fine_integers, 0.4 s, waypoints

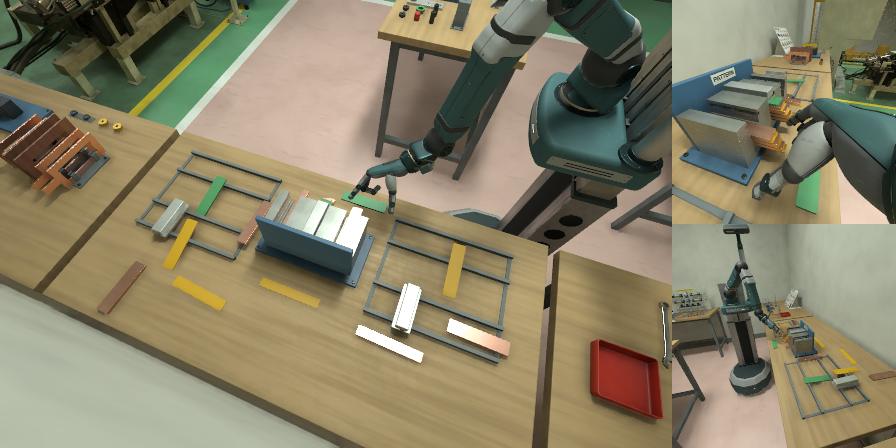R 499 382 91, 5 65 -76, 100 -5 3, 72, tips 16 -12 123, 15 106 124, 7 44 74. Base. Camera 411 883 842, 18 -47 -87, -94 -35 -1
49909,38163,9103,-18555,-17931,-7164,7170,1561,-1194,12271,1533,10587,12364,653,4364,7394,0,0,0

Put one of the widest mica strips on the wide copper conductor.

49225,40157,10977,-18248,-18021,-7117,4677,1563,724,11877,1534,9139,12475,653,4365,7406,3,0,0
